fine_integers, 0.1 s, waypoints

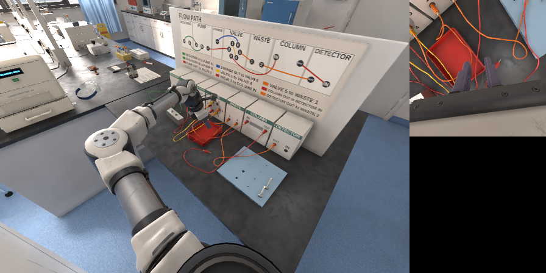R 831 232 148, 28 -30 -91, -74 -68 0, 26. Base. Head 20 44. Camera 247 29 660, 67 25 -69, 35 -94 0
83080,23188,14808,26720,-11713,5695,2601,0,0,0,3554,7673

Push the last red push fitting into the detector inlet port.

80569,22818,10512,23430,-15818,5588,2601,25,28,-6,3475,7673
